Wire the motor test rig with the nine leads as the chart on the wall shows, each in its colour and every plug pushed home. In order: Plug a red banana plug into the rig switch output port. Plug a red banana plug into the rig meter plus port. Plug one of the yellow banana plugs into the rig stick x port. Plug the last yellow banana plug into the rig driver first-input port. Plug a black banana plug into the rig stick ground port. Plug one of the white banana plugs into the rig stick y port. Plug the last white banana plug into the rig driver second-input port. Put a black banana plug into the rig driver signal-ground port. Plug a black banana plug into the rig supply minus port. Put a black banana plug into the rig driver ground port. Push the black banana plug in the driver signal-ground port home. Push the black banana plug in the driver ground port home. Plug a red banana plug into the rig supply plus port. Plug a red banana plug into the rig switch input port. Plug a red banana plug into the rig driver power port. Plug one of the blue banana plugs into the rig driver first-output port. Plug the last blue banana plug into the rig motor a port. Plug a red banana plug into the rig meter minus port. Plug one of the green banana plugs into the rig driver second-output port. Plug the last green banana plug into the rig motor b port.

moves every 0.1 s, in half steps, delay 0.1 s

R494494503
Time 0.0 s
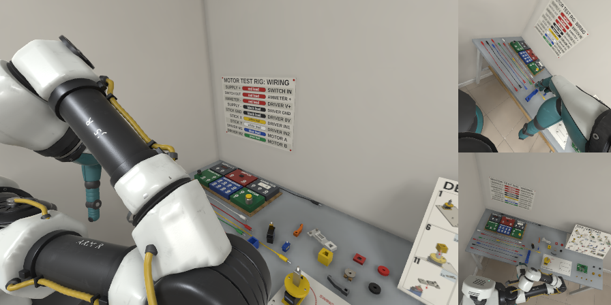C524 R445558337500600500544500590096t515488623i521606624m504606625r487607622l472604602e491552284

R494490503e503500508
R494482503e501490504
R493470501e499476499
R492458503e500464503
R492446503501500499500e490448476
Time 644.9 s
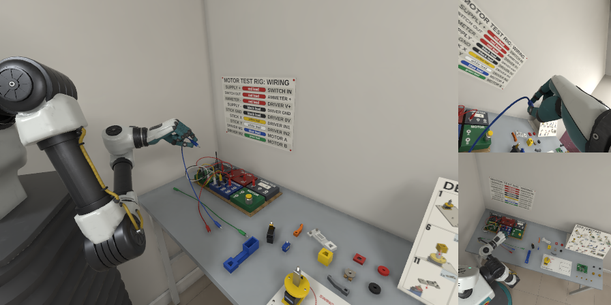C524 R463565421572567520564425518000t515536625i516558626m507543567r490541560l479540554e432587339

R486566555525490531500
R502572560525490531500t501506498m500500501l500500501
R532572564526494528500i500495498
R556566563525496527500t501507498i501494498
R577558560523500525500t501508498i501493498m500501499r499501499l500500499
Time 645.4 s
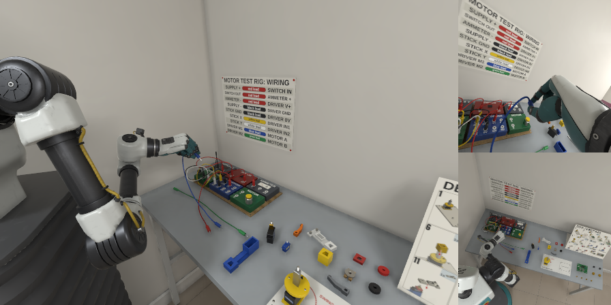C524 R464583436551576540580441509000t515537624i516558626m507543568r490541560l479540555e433587340

R584554557523502525500i501492497m500501498r499501498
R587552555525504527500t501509497i501491497m500500497l500501498
R586552553523504528500m500500497r500501498l501501498
R581556550521502532500m500500497r500501498
R572562544519500536500m500501498r500501498l500501498
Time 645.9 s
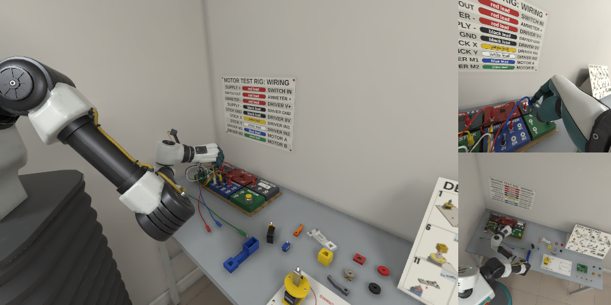C524 R485597450535576554591460498000t515537624i516558626m507544565r490542558l479541553e459574346

R556566533516500538500
R542572524514498539500
R523576515513498538500
R513576511510498535500
R502568506506498525500
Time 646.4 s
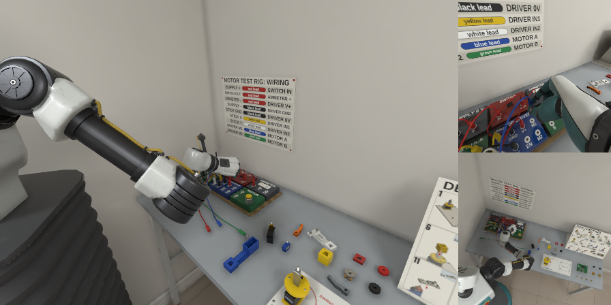C524 R496615457511576565599491495000t515537624i516558626m507545563r490543556l478542551e469566349

R500552503501498514500
R497530500
Rt501508498i501493498
R497498500500500500500t501505499i501495499m500499501r500500501l501499501
Ri501496499m500499502r500499502l501499502
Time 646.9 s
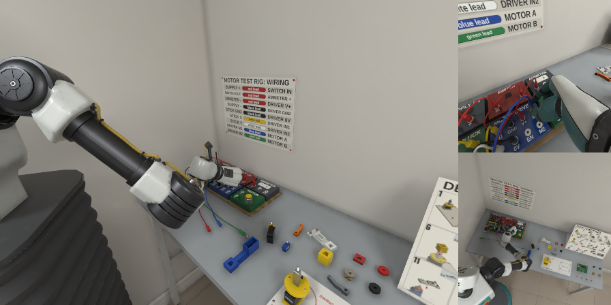C524 R496625458503575566600500496000t515537624i516558626m507545563r490543556l478542551e465570350

Rm500499503r500499503l501499503
hold
hold
Ri500495498m500500502r500500501
hold
hold
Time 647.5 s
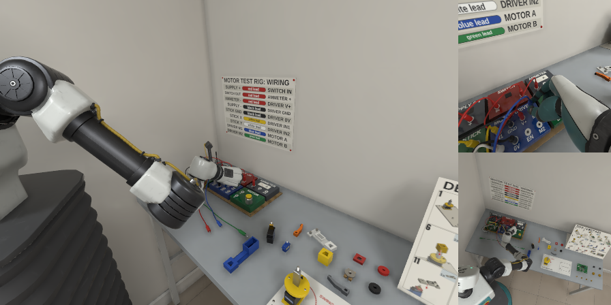C524 R496625458503575566600500495000t515537624i516559626m507544567r490542560l479541554e465570349

R499496498
hold
hold
hold
R497504502
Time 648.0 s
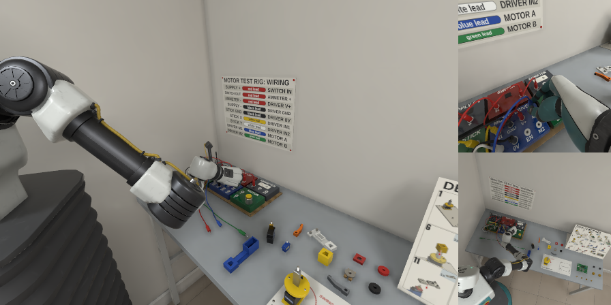C524 R496625457503575566600500495000t515537624i516559626m507544568r490542560l479541554e465570349

R496508501503500500500
R496514501
R497514500
R498510501
R498508501
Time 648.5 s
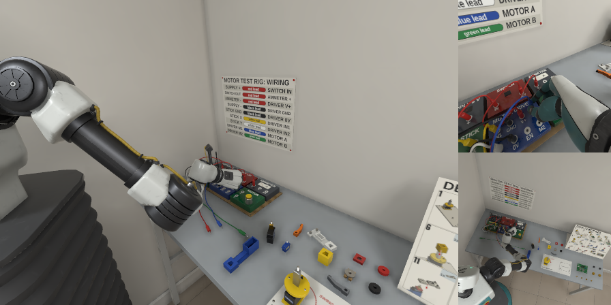C524 R496628458503574567600501495000t515537624i516559626m507544568r490542560l479541554e463572349

R497506500
R497506500
hold
R498500501
hold
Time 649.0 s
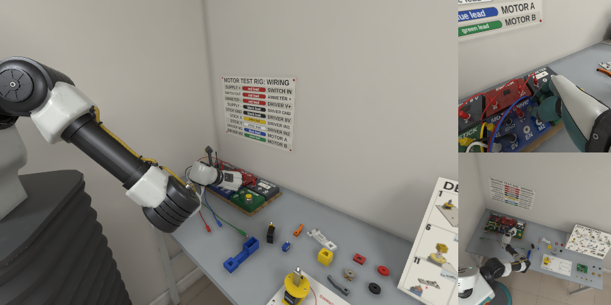C524 R496629458503574567600501495000t516537625i516559626m507544568r490542560l479541554e462573350

hold
R498502501t499507497i501493498m499500499
R497504500t499509497i501491498m500500498r500500499l500500499
R497506500t499510497i502490497m500500497r500501497l500500498
R499506498t500510497i502489497m500500497
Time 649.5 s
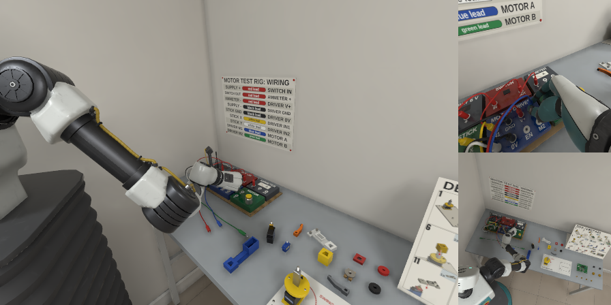C524 R496630458503574567600500496000t516538624i516558626m507544567r490542559l478541554e462573350

R500508500t500512496i502488496l500501498
R500508500m500501498r500500498
R498510501
hold
R497506500
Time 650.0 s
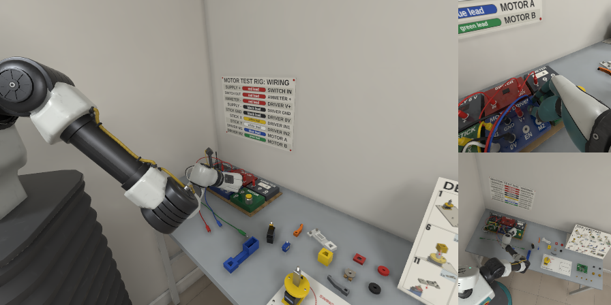C524 R496631458503574567600500496000t516538624i516558626m507545563r490543556l478542551e461574350

hold
hold
R498500501t500506498i501494498
R498496501t499500500i500499500
Rt500498500i500502500
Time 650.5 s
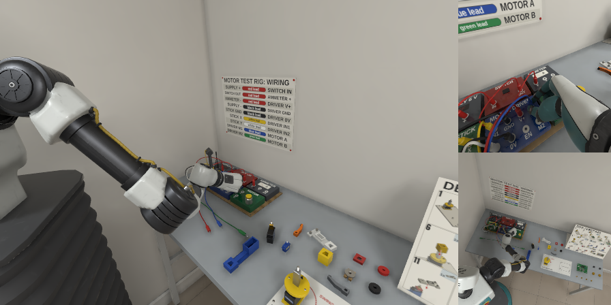C524 R496631458503574567600500496000t516537624i516558626m507545563r490542556l478542551e461574350

Rt500496500i499504500
R499498506497500500500t500491500i499509499m500500502r500499502l500499501
R502496506t500491500m500501504r500497503l500500503
R502496506t500494500i500505500m500500505r500498506l500499504
R500496503499500498500i500501500m500498507r500499504
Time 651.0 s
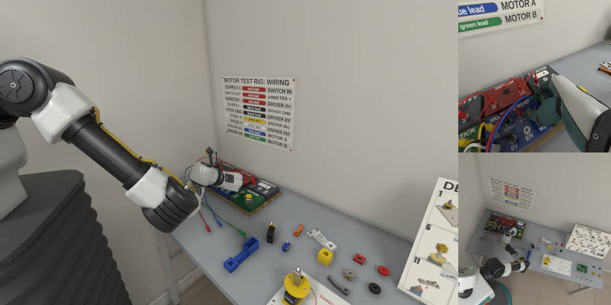C524 R496631458503575566600501495013t515528624i515567625m507545566r490540558l478541553e461574351

Ri500499500r500500503l501498504
Rr500500502
Rm499500502r500500502l501499503
Rm499500502r500500502
Rr500500502l500500502
Rr500500502l500500501
hold
Rt500505500i500495500m500501501
R499498498
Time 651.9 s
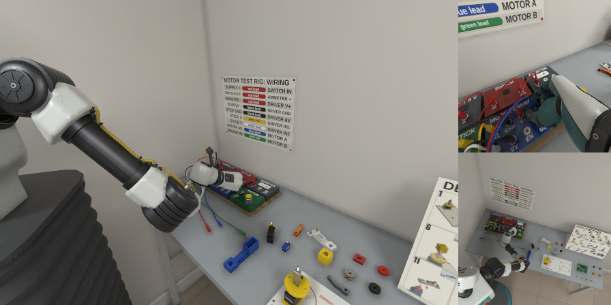C524 R496631458503575566600500495013t515527624i515567625m506543573r490540566l479539560e461574351

Ri500495500
Rt499504500i500495500
Rt499504500i500495500
Rt500504500i501495500
Rt500499500i501494500
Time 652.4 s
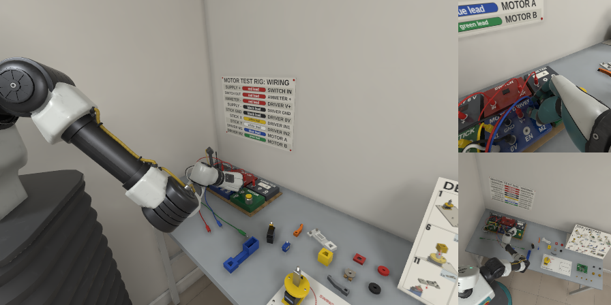C524 R496631458503575566600500495003t515533624i516559626m506544574r490540566l479539560e461574351

Rt501505498i501495498
Rt501516495i502486494m500500497r500501498l500500498
Rt503526490i504478490r500500497l501500497
R497498500t503528488i505475488m500500497r500500497
R499502498m500500497r500500497l501501497
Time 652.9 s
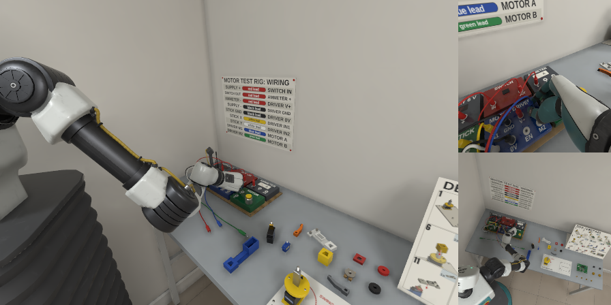C524 R496631458503575566600500495000t515535624i516556625m506544572r490540564l479539558e461574351

R499508498t503527488i505475487m500500497r500500497
R499512498m500500497r500500497l500500498
R499518498t504529487i506472485m500500497r500500497l500500498
R499520498t503529487m500500497l500500498
R499522498m500500497r500501497l500501498
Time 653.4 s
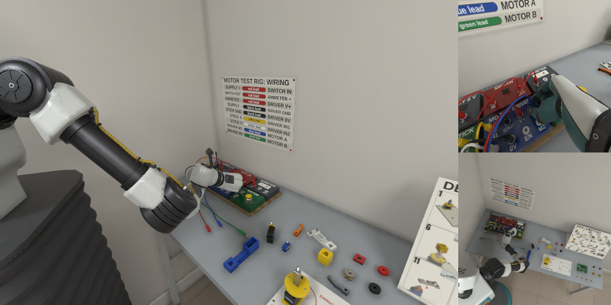C524 R496632458503575566600499496000t517536624i516555625m506544568r490540559l479540554e460575351

R500524500m500500497l500501498
hold
R498516501m500501497r499501499l500501499
hold
hold
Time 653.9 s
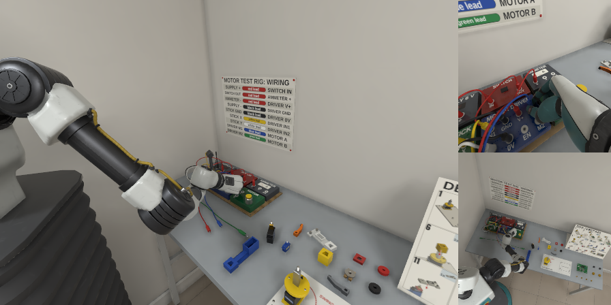C524 R496633458503575566600499496000t519536624i516555625m506545563r490541557l478541551e459575352

R500514503r500502499
hold
hold
hold
hold
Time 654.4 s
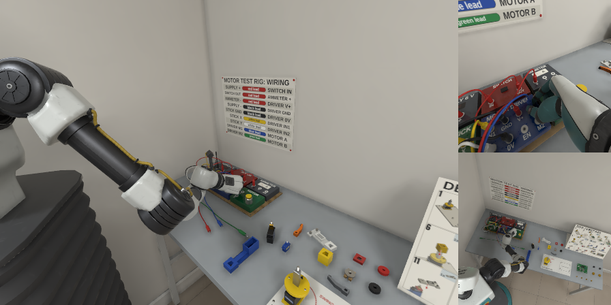C524 R496633458503575566600499496000t519536624i516555625m506545563r490543556l478542551e459575352

hold
hold
hold
R498504501t500517494i503484494
R498496501t500502500i500498500
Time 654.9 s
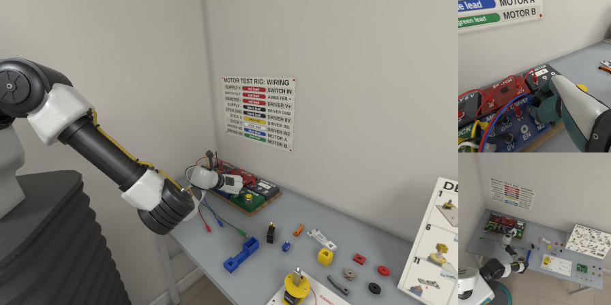C524 R496633458503575566600499496000t519536624i516555625m506545563r490543556l478542551e459575352

R498494501t500498500i500502500
R499492498t500496500i499503500
R497478485498498494500t499492499i499510499m500500502r500499502l500499501
R494460472496496488500t498489500i499513500m500500504r500498504l501498503
R490456463484494482500t497492500i499510500m500498507r500497505l501498505
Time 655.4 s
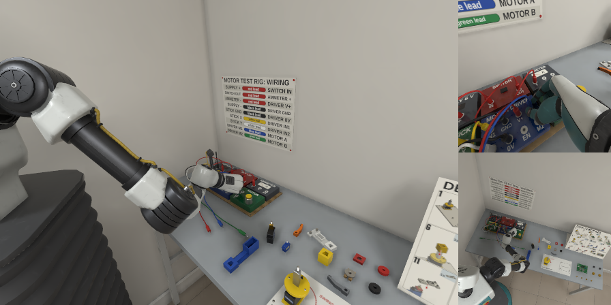C524 R497632457503576565600499496007t518531624i516559625m506545563r490543556l478541551e461574350

R487462462475494479500t498497500m500497506r500499506
R484472465466492480500m500499506
R484480467464492482500m500500505r500501503l500500502
R482486469464492484500t499500500m500501503r500500502
R482490466464492484500m500501502r500500502l500500502
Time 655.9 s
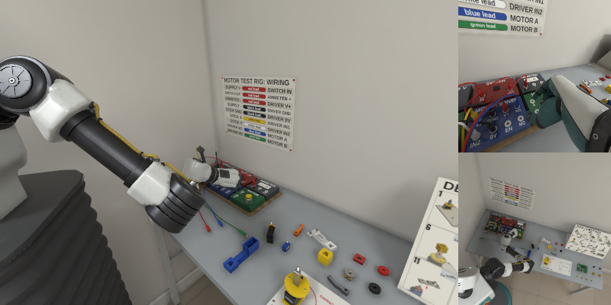C524 R494624446513587547598482505018t516524624i515570625m506543573r490541564l479539557e466568344

R481492467462490486500l500500502
R481494467462490488500m500500501r500499501
R482496469463490490500
R481498467463490490500
R481500467461490491500
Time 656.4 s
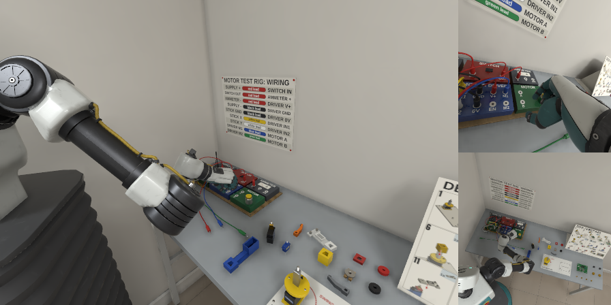C524 R490624436520596519595476519018t515524624i515570625m506543574r490540566l478539559e465569343

R479500468460490492500
R479502468461488494500
R479504468461488494500
R482504469462488496500
R482504469460490497500
